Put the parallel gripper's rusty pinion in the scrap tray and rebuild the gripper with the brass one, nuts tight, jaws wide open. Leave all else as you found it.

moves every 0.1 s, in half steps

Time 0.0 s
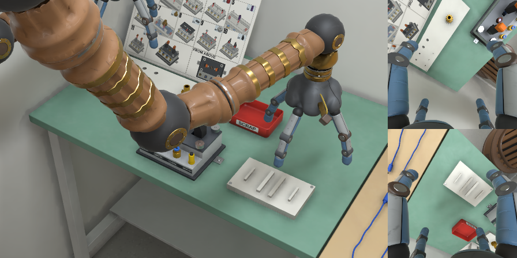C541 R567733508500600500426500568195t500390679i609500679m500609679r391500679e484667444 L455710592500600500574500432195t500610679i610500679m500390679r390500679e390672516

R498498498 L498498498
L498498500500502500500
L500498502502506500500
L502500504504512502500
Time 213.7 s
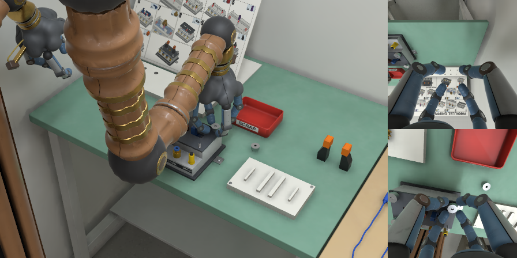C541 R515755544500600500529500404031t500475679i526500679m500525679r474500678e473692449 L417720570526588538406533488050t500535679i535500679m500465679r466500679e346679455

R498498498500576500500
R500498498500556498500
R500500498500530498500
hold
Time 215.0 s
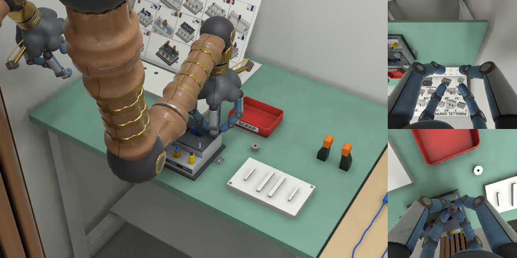C541 R515756544501600500486500401020t500480679i521500678m500520678r480500678e473692449 L417720570526588538406533488050t500535679i535500679m500465679r466500679e346679455

Rt500512493i484500491m500484491r515500492
Rt500509495i488500493m500488493r511500494
Rt500507496i491499495m500491495r508500496
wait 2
R500496498500488500500
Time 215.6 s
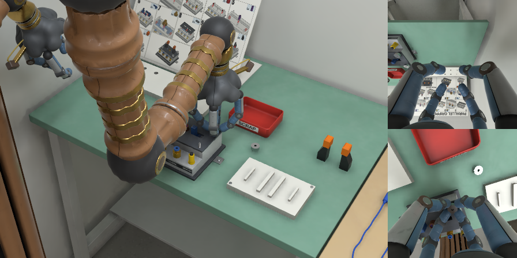C541 R515756544501600500487500401018t500481678i520500677m500519677r481500677e473692449 L417720570526588538406533488050t500535679i535500679m500465679r466500679e346679455

R500496498500468500500
R498496498500444500500
R498496498500420500500t500508496i490499495m500490494r509500495
R500496498500408500500t500510495i487499493m500487493r511500494
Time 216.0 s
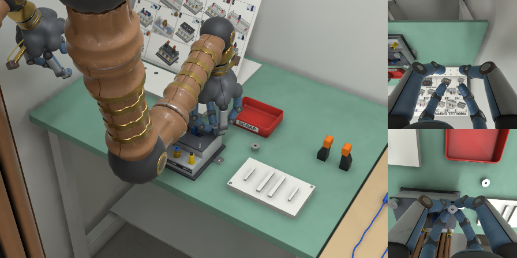C541 R515756544501600500527500404018t500481678i520500677m500519677r481500677e473692448 L417720570526588538406533488050t500535679i535500679m500465679r466500679e346679455

R500496498500404500500t500511494i485499492m500485492r513501493
R498496498500404500500
R498496498500404500500
R498496498500404500500
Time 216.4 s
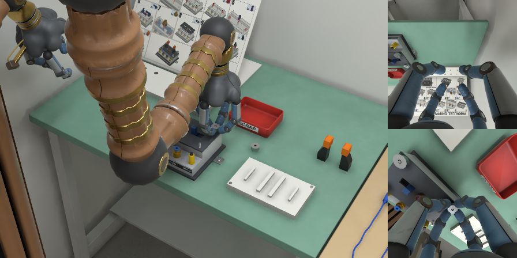C541 R515756544501600500589499455018t500482678i519500677m500519677r481500677e474692448 L417720570526588538406533488050t500535679i535500679m500465679r466500679e346679455

R500496498500404500500
R500496498500404500500
R500496498500404500500
R498496498500404500500
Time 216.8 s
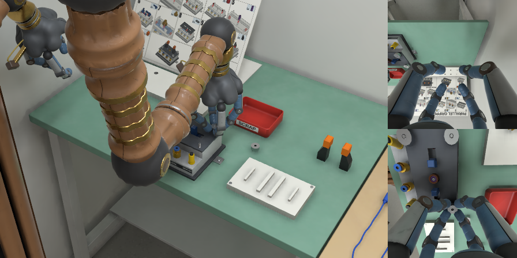C541 R515756544500600501596499526017t500482678i519500677m500519677r481500677e475692447 L417720570526588538406533488050t500535679i535500679m500465679r466500679e346679455

R498496498500404500500
R498496500500404500500
R500498498498404500500i486498493
R500498498498404500500
